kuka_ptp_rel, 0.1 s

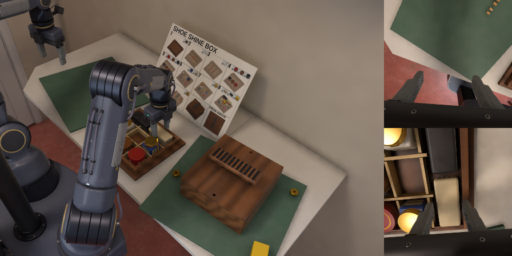R joints -43 47 -26 88 0 57 -64, 480 -16 962, 0 -1 -100, 100 -4 0, 47. L joints -2 0 -22 94 -19 80 -2, 356 407 1119, 0 0 -100, 26 -96 0, 80. Torso joints 530. Base. Camera -108 -627 1825, 55 44 -71, 66 -75 5

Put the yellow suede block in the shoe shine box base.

R: PTP_REL {A1 -0.65, A2 -2.15, A3 -0.85, A4 -0.13, A5 -0.40, A6 2.31, A7 1.46}
